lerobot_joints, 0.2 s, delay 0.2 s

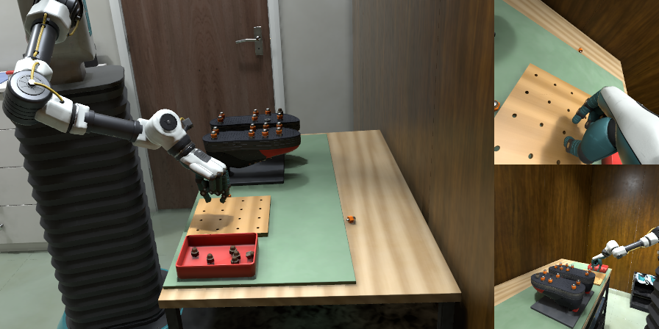R joints -32 58 101 16 -41 62, 334 -524 878, 0 0 -100, 88 -48 0, 12, tips 15 28 124, 16 66 125, 6 44 74, -10 41 65, -21 39 59. Torso joints 460. Base. Camera 213 -1673 1439, 17 91 -38, 97 -22 -9
{"j1.pos": -31.5, "j2.pos": 57.8, "j3.pos": 101.5, "j4.pos": 16.1, "j5.pos": -40.7, "j6.pos": 62.5, "grip.pos": 12, "thumb_x.pos": 15.4, "thumb_y.pos": 27.7, "thumb_z.pos": 124.0, "index_x.pos": 15.6, "index_y.pos": 65.9, "index_z.pos": 125.4, "middle_x.pos": 6.1, "middle_y.pos": 43.5, "middle_z.pos": 74.0, "ring_x.pos": -9.9, "ring_y.pos": 40.7, "ring_z.pos": 65.4, "little_x.pos": -21.0, "little_y.pos": 39.4, "little_z.pos": 59.1, "t1.pos": 460.2, "forward.pos": 0.0, "left.pos": 0.0, "turn_left.pos": 0.0}

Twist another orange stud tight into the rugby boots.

{"j1.pos": -31.3, "j2.pos": 58.0, "j3.pos": 99.9, "j4.pos": 17.5, "j5.pos": -39.3, "j6.pos": 61.4, "grip.pos": 12, "thumb_x.pos": 15.5, "thumb_y.pos": 27.7, "thumb_z.pos": 124.1, "index_x.pos": 15.5, "index_y.pos": 65.7, "index_z.pos": 125.4, "middle_x.pos": 6.1, "middle_y.pos": 43.7, "middle_z.pos": 74.1, "ring_x.pos": -9.9, "ring_y.pos": 40.7, "ring_z.pos": 65.1, "little_x.pos": -21.4, "little_y.pos": 39.4, "little_z.pos": 58.4, "t1.pos": 460.2, "forward.pos": 20.6, "left.pos": 87.9, "turn_left.pos": 3.2}
